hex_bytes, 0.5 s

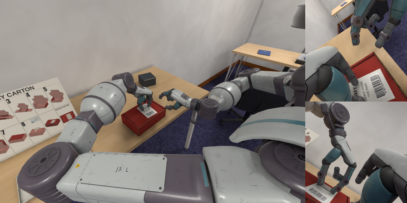R 67 524 653, -59 67 45, -52 -75 41, 30, tips 21 23 154, 22 93 155, 9 54 93. L -48 569 667, 1 100 1, -70 1 -71, 15, tips 21 -33 153, 23 -82 155, 9 -55 93. Base. Camera 1480, 0 62 78, 100 1 0

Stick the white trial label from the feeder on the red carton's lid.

4B0963795953938687BE280080080080080080080080080086E80377D800800800DCF8008008008057EB801800800800800800800
